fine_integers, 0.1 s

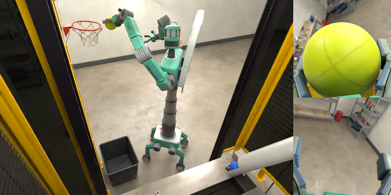R 428 -427 749, 96 17 -22, 20 -97 12, 116. L 535 144 1086, 83 -31 -46, -51 -74 -43, 103. Base. Camera -185 1550 1591, 22 -74 -63, -96 -28 0
42779,-42667,74900,-23996,-3649,-19449,11600,53546,14374,108627,-23808,10927,-15835,10295,0,0,0

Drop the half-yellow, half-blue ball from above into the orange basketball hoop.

42801,-42662,74899,-23996,-3656,-19445,11600,53853,16794,113383,-23787,9621,-16488,9354,-2,-9,-4
